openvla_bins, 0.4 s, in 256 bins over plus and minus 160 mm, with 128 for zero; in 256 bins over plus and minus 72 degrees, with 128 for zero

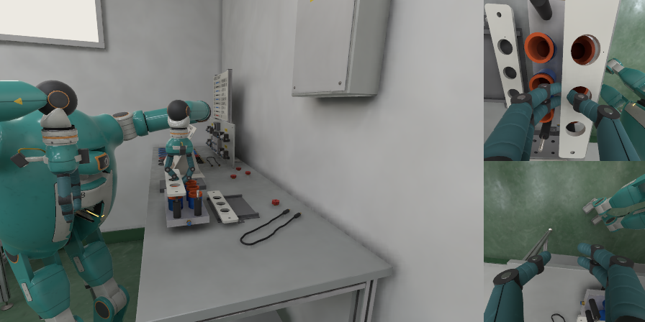R -375 106 556, -4 97 24, -48 -23 85, 40, tips 0 -29 146, 12 28 147, -12 28 147. L -215 63 890, -3 97 23, -95 4 -30, 4, tips 0 11 145, 12 -10 146, -12 -10 147. Base. Camera 390, 2 -98 -22

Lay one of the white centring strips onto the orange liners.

128 128 128 128 128 128 82 128 128 128 128 128 128 128 128 128 128 138 130 128 128 128 0 128 128 128 128 128 128 128 128 128 128 128 128
